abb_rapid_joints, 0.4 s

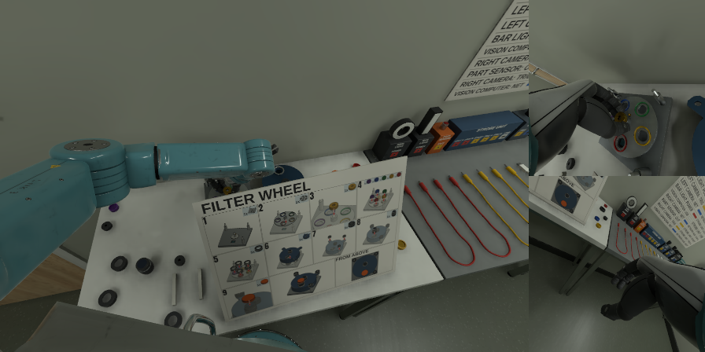R joints -52 10 56 129 70 -60 -38, 142 -466 86, 0 0 -100, 100 0 0, 44, tips 15 17 124, 24 76 126, 7 77 125. L joints 66 20 -90 81 40 -105 139, 487 186 52, 0 1 -100, -25 -97 -1, 19, tips 16 -29 125, 24 -64 126, 7 -64 126. Torso joints 366. Base. Head 10 52. Camera 123 13 616, 60 11 -79, 18 -98 0
T_ROB_R: MoveAbsJ [-52.5,9.8,55.7,128.5,70.1,-60.3,-37.7], vmax, fine, tool0;
T_ROB_R: g_MoveTo 44.1;
T_ROB_R: Set_thumb [15.3,17.2,124.4];
T_ROB_R: Set_index [23.9,76.0,125.6];
T_ROB_R: Set_middle [6.9,76.6,125.4];
T_ROB_L: MoveAbsJ [65.8,20.2,-90.1,81.2,40.2,-105.2,139.4], vmax, fine, tool0;
T_ROB_L: g_MoveTo 19.4;
T_ROB_L: Set_thumb [16.0,-29.3,125.1];
T_ROB_L: Set_index [23.7,-63.5,125.7];
T_ROB_L: Set_middle [6.7,-63.8,125.9];
Set_torso [366.5];
Set_base [0.0,0.0,0.0];
Set_head [10.3,52.1];

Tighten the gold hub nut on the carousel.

T_ROB_R: MoveAbsJ [-52.5,9.7,55.6,128.6,69.9,-60.3,-37.7], vmax, fine, tool0;
T_ROB_R: g_MoveTo 44.3;
T_ROB_R: Set_thumb [15.2,17.9,124.4];
T_ROB_R: Set_index [23.9,76.1,125.6];
T_ROB_R: Set_middle [7.0,76.7,125.4];
T_ROB_L: MoveAbsJ [71.3,35.2,-102.8,101.7,27.4,-79.5,110.0], vmax, fine, tool0;
T_ROB_L: g_MoveTo 2.4;
T_ROB_L: Set_thumb [16.0,-43.3,121.1];
T_ROB_L: Set_index [22.7,-57.5,123.7];
T_ROB_L: Set_middle [5.7,-57.8,122.9];
